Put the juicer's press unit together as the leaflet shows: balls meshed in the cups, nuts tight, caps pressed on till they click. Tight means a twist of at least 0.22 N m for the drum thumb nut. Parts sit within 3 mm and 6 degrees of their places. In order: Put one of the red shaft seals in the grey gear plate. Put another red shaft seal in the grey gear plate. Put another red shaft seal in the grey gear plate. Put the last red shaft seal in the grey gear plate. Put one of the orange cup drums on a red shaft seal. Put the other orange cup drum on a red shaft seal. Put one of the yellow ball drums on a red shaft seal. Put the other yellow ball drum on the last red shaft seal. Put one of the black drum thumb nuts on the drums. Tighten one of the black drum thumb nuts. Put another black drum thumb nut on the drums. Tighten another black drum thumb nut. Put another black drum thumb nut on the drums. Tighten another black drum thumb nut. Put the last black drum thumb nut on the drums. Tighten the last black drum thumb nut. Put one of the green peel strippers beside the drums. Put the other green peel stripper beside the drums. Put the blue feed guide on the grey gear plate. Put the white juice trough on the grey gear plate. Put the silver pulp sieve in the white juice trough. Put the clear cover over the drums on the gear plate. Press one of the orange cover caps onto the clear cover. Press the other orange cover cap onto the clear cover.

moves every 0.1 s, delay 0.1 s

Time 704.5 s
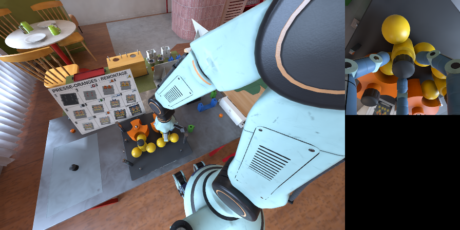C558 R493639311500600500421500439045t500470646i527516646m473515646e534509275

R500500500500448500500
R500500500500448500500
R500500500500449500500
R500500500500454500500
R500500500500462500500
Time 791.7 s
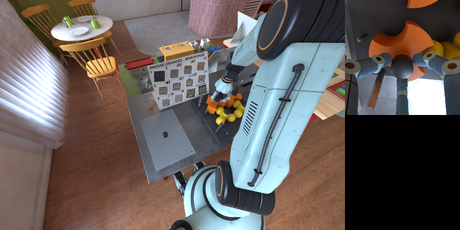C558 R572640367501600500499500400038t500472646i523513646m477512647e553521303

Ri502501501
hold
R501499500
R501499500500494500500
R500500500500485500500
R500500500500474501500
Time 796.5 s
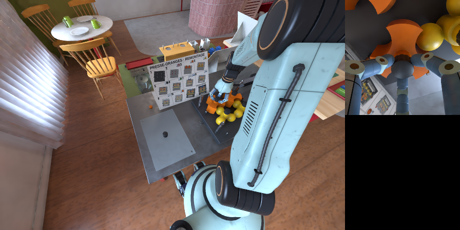C558 R572639367500600500445500417029t500478647i519511646m480511646e554521303

Rm509494496
Ri493496497m508495496
Rt500507497m507495497
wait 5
R500499499
hold
hold
R500499499500502500500t500509497i492495497m509494496
R500500499500508500500t500510496i490495496m510494495
R500500499500516500500
R500500499500524500500
R500501500500530500500i491495496
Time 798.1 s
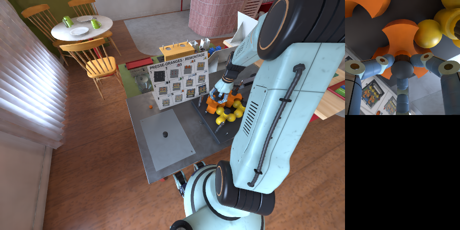C558 R572640367500600500431500428028t500478647i519511646m480511646e554520303

R500501500500535500500
R500501499499539500500
R500501499499541500500
R500501500500541500500
R500501500500541500500
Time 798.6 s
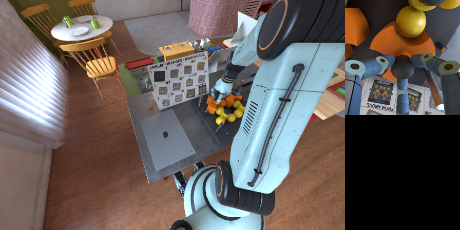C558 R572640367500600500400500490028t500479646i519511646m480512646e554521303

R500501500500541500500
R500501500500541500500
R500501500500540500500
R500501500500541500500
R500501500500541500500
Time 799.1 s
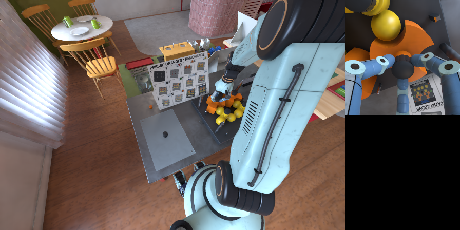C558 R572640367500600500422500563028t500479646i519511646m481512646e554521304

R500500500500541500500m510492496
R500501500500541500500
R500501500500542500500
R500501500500542500500
R500501500500540500500
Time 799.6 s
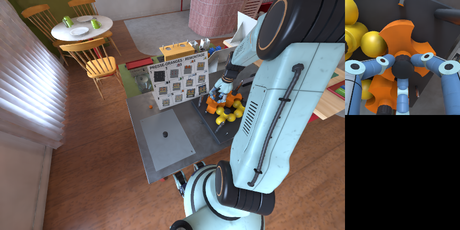C558 R572640367500600499489500599028t500479646i519511646m481512646e554521304

R500501500500540500500
R500500500500541500500
R501501500500542500500
R501501500500542500500
R500500500500541500500
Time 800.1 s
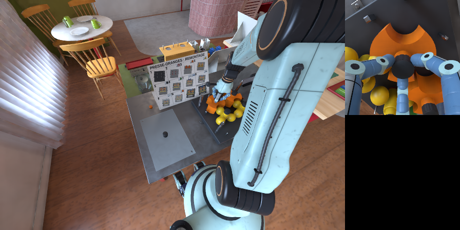C558 R572640367500600500562501578028t500479646i520511646m481512646e554521304

R500501500500541500500
R500501499501541500500
R501501499500541500500
R501501500500540500500i489495495m509492495
R500500500500541500500
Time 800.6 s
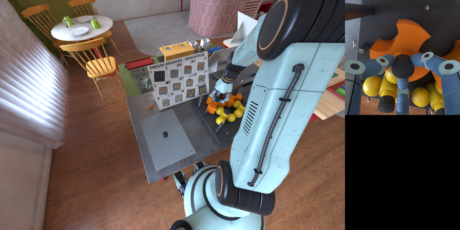C558 R572640367500600500599500513028t500478646i520511646m481511646e554521304

R500500499500542500500
R501501499500542500500
R500501499500541500500
R500501499500541500500
R500501499500541500500
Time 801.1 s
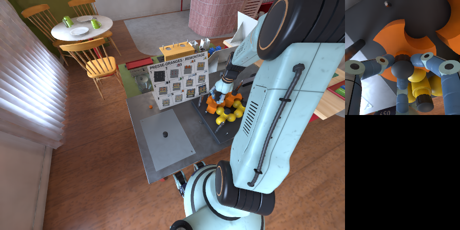C558 R572640367500600501579501439028t500478646i519511646m481511646e554521303

R500500499499540500500
R500501499499540500500
R500501499500536500500i489496496
R500501499500531500500
R500501499500524500500
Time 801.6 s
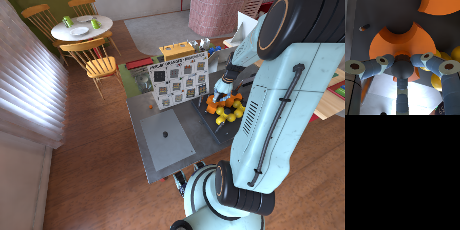C558 R572640367500600501518501402028t500478647i519511646m481511646e554521303

R500500499499516500500
R500500499499508500500
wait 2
R500500500500500500500t500507498i494497498m506496498
Rt500502500i499499500m502499500
Rt500498500i501501500m499501500
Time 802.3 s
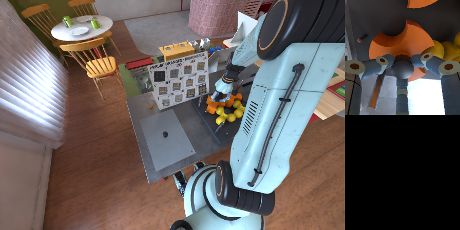C558 R572640367500600500497500400028t500478647i519511646m480511646e554521304

Rt500496500i503502500m497501500
Rt500493499i506503499m494503499
Rt500492500i507504500m493504500
Rt500495500i505503500m496503500
hold
hold
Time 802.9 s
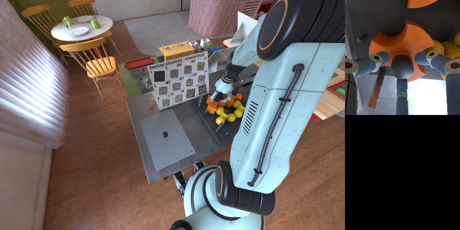C558 R572640367500600500498500400045t500469647i526515646m473515646e554521304

hold
R499500499500497500500
R499500499500489500500
R500499500500480500500
R501500500500470500500
R501500500500461500500
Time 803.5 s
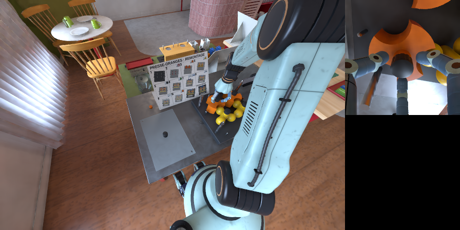C558 R572640367500600500514500401046t500469647i527516646m474515646e554521303

R500500500500455500500
R500500500500450500500
R500500500500448500500
R500500500500447500500
R500500501500448500500
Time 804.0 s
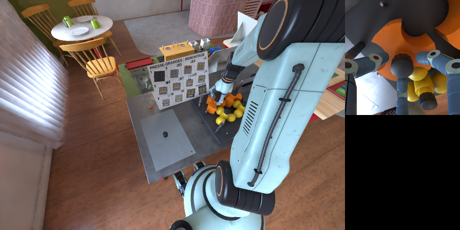C558 R572640367500600500585500447046t500469647i527516646m474515646e554521304

R500500501500448500500
R500500500500448500500
R500500500500447500500
R500500500500447501500
R500500500500447501500
